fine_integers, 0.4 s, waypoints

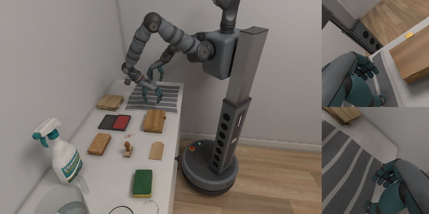R 349 257 884, 0 0 -100, 70 72 0, 44, tips 15 17 124, 21 76 125, 4 76 125, -12 77 122, -28 79 109. L 154 414 882, -5 -4 -100, 66 75 -7, 44, tips 15 -18 125, 21 -76 125, 4 -76 125, -12 -77 122, -27 -79 109. Camera -558 851 1461, 66 -46 -60, -58 -81 -3
34903,25677,88439,11809,29060,-40,4408,1519,1710,12408,2098,7623,12541,409,7613,12521,-1241,7692,12174,-2752,7866,10926,15422,41417,88175,-10920,-29106,906,4365,1461,-1756,12468,2096,-7638,12517,398,-7604,12538,-1242,-7706,12164,-2736,-7864,10913

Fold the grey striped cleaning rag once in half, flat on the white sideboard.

34915,25897,87905,11735,29176,-10,4438,1532,1678,12412,2095,7551,12558,405,7589,12542,-1245,7654,12171,-2745,7861,10951,16347,42498,87792,-11661,-29136,79,4384,1470,-1728,12471,2093,-7653,12518,395,-7600,12542,-1244,-7690,12161,-2730,-7849,10914
